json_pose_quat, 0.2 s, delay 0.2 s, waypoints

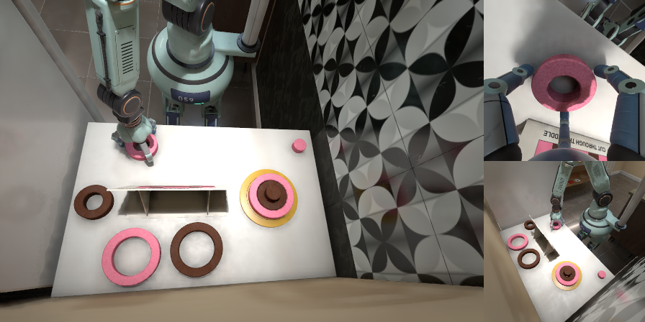R 281 -151 23, 0 0 -100, 0 100 0, 103, tips 0 -61 147, 51 30 147, -50 29 147. Base. Camera 663 33 792, -39 17 -91, 5 98 17
{"arm": {"position": [0.281, -0.151, 0.023], "rotation": [0.000, -0.001, -1.000, 0.000], "gripper": 0.103, "thumb": [0.000, -0.061, 0.147], "index": [0.051, 0.030, 0.147], "middle": [-0.050, 0.029, 0.147]}, "base": [0.000, 0.000, 0.000]}

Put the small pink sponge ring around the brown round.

{"arm": {"position": [0.281, -0.151, 0.022], "rotation": [-0.001, -0.001, -1.000, 0.002], "gripper": 0.095, "index": [0.047, 0.028, 0.147], "middle": [-0.045, 0.026, 0.147]}, "base": [-0.001, 0.000, 0.000]}
